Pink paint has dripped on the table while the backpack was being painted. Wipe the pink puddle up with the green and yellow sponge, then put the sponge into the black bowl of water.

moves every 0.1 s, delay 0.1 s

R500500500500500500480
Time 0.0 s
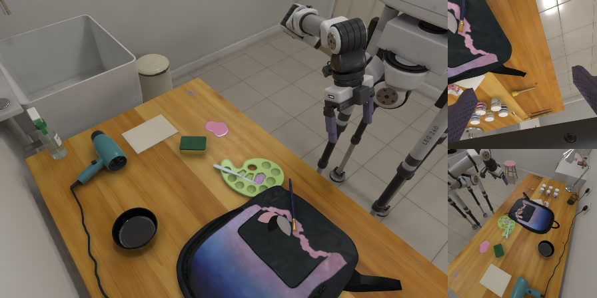C550 R579642384524591467586496551110e559621487

R492504504500498503500
R480511511501495507500
R468519518502492511500
R459523522502490514500
R454526524503489515500
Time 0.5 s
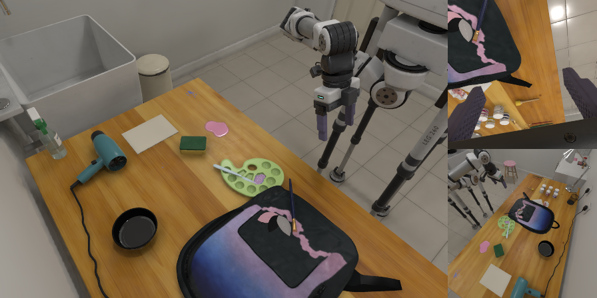C550 R570647390517594470581504558090e560625490

R452526526504489516500e506518516
R453526526504488516500e508517517
R453526526504488516500
R452526526505488516500
R452525526506488516500
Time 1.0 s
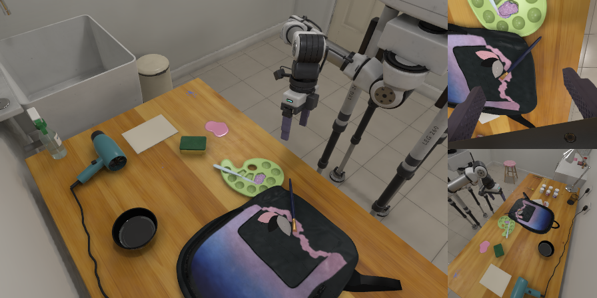C550 R549659401499597476566519573090e562635498

R452525526507488516500
R452525526508489515500
R452525526508489515500
R452525526508488515500
R452525526509488514500
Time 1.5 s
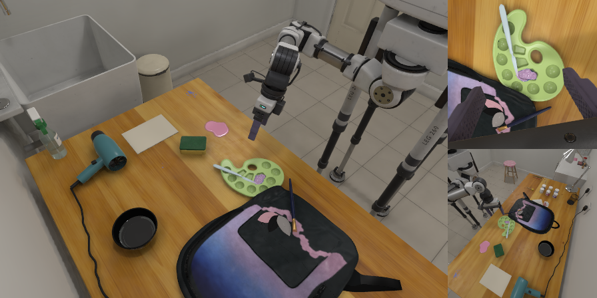C550 R525672415478596486544523587090e566643504

R452525526510489514500
R452524526510489514500
R453524526511489514500
R453523526511490513500
R455523524511490513500
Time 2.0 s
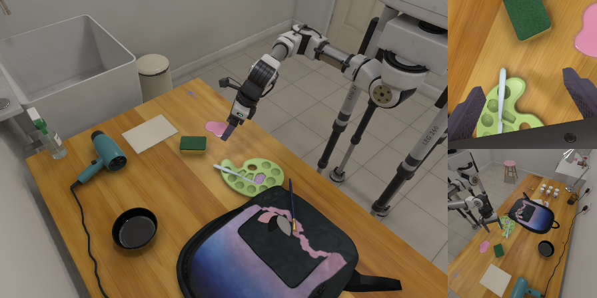C550 R499687429456590496518513597090e570648508

R459520522510491511500
R465517519509492510500
R475511513506495507500
hold
R497501501
